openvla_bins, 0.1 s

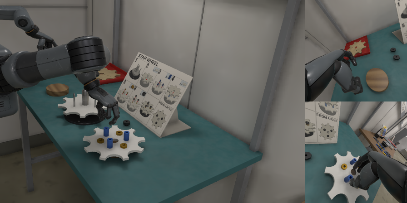R -182 70 1182, -9 91 40, 92 23 -33, 30, tips 17 23 124, 26 70 125, 6 70 124, -13 40 66. L -556 -247 1574, 3 94 35, -53 31 -79, 21, tips 17 -20 108, 26 -72 109, 6 -44 74, -13 -40 66. Base. Camera 1539, 9 -91 -41

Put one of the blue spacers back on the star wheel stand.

127 131 129 128 128 128 80 128 128 128 128 128 128 128 128 128 128 128 128 128 128 128 128 128 128 56 128 128 128 128 128 128 128 128 128 128 128 128 128 128 128
